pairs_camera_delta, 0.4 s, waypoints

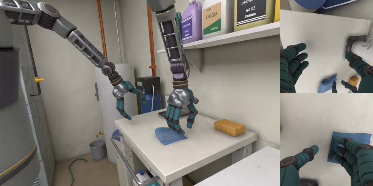R 257 195 883, 13 97 20, -90 20 -39, 54, tips 0 -43 232, 37 40 235, 0 40 234, -37 40 235. L -32 115 1113, 50 79 35, 75 -60 27, 139, tips 0 86 232, 37 -82 235, 0 -82 235, -37 -82 235. Camera 424, -9 -98 -18

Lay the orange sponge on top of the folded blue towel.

R: position x=-30 y=-44 z=-22 rotation rx=+0.2 ry=+0.1 rz=-0.4 grip=-1 thumb thumb_x=+0 thumb_y=+0 thumb_z=+0 index index_x=+0 index_y=+0 index_z=+0 middle middle_x=+0 middle_y=+0 middle_z=+0 ring ring_x=+0 ring_y=+0 ring_z=+0 | L: position x=+0 y=+0 z=+0 grip=+1 thumb thumb_x=+0 thumb_y=-1 thumb_z=+0 index index_x=+0 index_y=+0 index_z=+0 middle middle_x=+0 middle_y=+0 middle_z=+0 ring ring_x=+0 ring_y=+0 ring_z=+0
